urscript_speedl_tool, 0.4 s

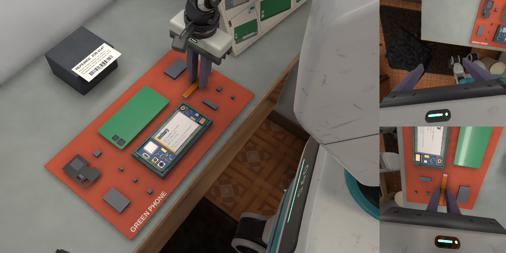R 33 682 537, 0 100 0, -79 0 62, 20. L -135 474 -6, 0 100 0, 37 0 93, 128. Camera 709, 2 86 51, 100 -2 0

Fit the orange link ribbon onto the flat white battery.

speedl(in_tool([0.000, 0.000, 0.000, 0.00, 0.00, 0.00]), a=5) # right
rq_move(241) # right
speedl(in_tool([0.000, 0.000, 0.000, 0.00, 0.00, 0.00]), a=5) # left
rq_move(0) # left
